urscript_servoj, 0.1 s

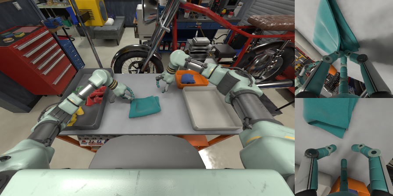R joints 78 25 -83 72 116 -96 74, 594 -111 970, 0 21 -98, 100 1 0, 45, tips 0 -30 147, 27 16 147, -26 15 147. L joints 49 34 -48 89 112 -95 -22, 526 110 941, 0 -59 -81, 0 81 -59, 0, tips 0 8 149, 4 -5 149, -8 -5 148. Torso joints 460. Base. Head 0 52. Camera 103 1 1488, 61 0 -79, 0 -100 0
servoj([1.3613, 0.4326, -1.4457, 1.2620, 2.0237, -1.6685, 1.2979]) # right
rq_move(174) # right
set_thumb([0.000, -0.030, 0.147]) # right
set_index([0.027, 0.016, 0.147]) # right
set_middle([-0.026, 0.015, 0.147]) # right
servoj([0.8476, 0.5905, -0.8398, 1.5551, 1.9508, -1.6556, -0.3881]) # left
rq_move(255) # left
set_thumb([0.000, 0.008, 0.149]) # left
set_index([0.004, -0.005, 0.149]) # left
set_middle([-0.008, -0.005, 0.148]) # left
set_torso([0.460])
set_base([0.000, 0.000, 0.0000])
set_head([0.0000, 0.9067])

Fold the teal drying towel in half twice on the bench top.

set_thumb([0.000, -0.031, 0.146]) # right
set_index([0.027, 0.016, 0.146]) # right
set_middle([-0.027, 0.015, 0.147]) # right
servoj([0.8461, 0.5555, -0.8299, 1.4677, 1.9265, -1.6435, -0.4533]) # left
rq_move(231) # left
set_thumb([0.000, -0.010, 0.139]) # left
set_index([-0.016, 0.009, 0.134]) # left
set_middle([0.014, 0.008, 0.134]) # left
set_base([0.000, 0.000, -0.0001])
set_head([-0.0010, 0.9068])
